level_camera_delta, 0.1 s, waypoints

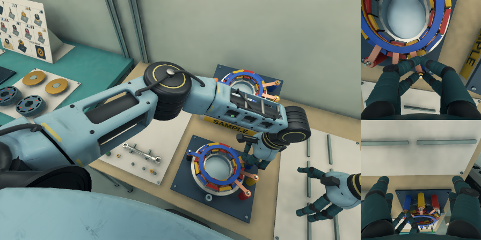R 378 543 97, -24 97 10, -38 0 -92, 112, tips 19 -66 132, 19 66 131, -19 66 131, -19 -66 131. L 241 556 214, -9 100 2, 20 0 98, 0, tips 18 3 130, 19 -7 131, -19 -11 130, -19 11 131. Base. Camera 1530, 0 83 55, 100 0 0

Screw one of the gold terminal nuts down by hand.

R500500500500500499500t500500500i500500500m500500500r500499500 L501501504500524500500t500486492i500523486m500523488r500477487 B500500500
